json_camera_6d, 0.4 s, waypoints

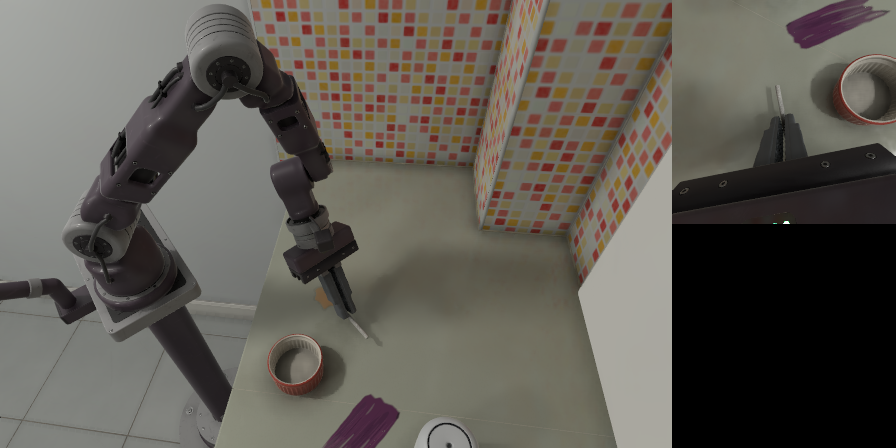R 16 147 776, 34 86 39, -79 48 -38, 6. Camera 721, -5 -67 -74
{"arm": {"position": [0.016, 0.147, 0.776], "rotation": [0.512, 0.186, -0.839, -0.790, 0.484, -0.375], "gripper": 0.006}}

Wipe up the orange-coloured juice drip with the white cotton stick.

{"arm": {"position": [-0.032, 0.119, 0.810], "rotation": [0.328, 0.286, -0.900, -0.917, 0.327, -0.230], "gripper": 0.006}}
